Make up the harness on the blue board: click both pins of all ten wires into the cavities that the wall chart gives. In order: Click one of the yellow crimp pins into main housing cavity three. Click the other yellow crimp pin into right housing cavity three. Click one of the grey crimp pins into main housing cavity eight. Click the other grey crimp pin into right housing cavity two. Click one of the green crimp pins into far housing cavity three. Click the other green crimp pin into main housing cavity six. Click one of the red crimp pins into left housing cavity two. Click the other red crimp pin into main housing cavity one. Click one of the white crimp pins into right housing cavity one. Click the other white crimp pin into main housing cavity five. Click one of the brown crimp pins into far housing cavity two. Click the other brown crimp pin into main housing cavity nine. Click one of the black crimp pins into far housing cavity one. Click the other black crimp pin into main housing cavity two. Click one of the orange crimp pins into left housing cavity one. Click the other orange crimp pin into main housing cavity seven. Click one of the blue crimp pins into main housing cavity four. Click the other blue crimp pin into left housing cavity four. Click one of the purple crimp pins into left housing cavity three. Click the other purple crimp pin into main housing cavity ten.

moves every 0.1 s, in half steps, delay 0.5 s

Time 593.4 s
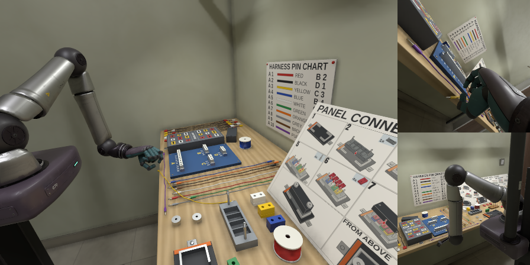C521 R445595419558574466581442512005t517533606i518563608m506543574r490540566l479539560e385484428

hold
R503516496t500495501i499504500
R505532496
R506540495t500496500
R505536497
R503528496
R504520498i500499500
R507510501
R513504500499500503500t500501500i500499499
R512502501502498514500t500503499i500497499m500500499r500500499l500500499
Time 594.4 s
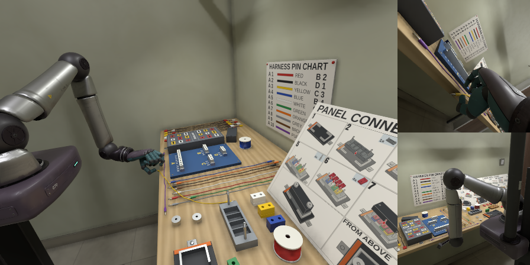C521 R446599419558574466581442512012t517528607i517566608m506544574r490540566l479539560e385488430

R511498499505494529500t501504499i501496499m500500497r500500497l500501498
R506496499508492540500t500503499
R504496500510492544500m500500497r500500497l500501498
R504494500511492546500t500502499
R504494503511494546500t500503499i500497500m500500498l501500498
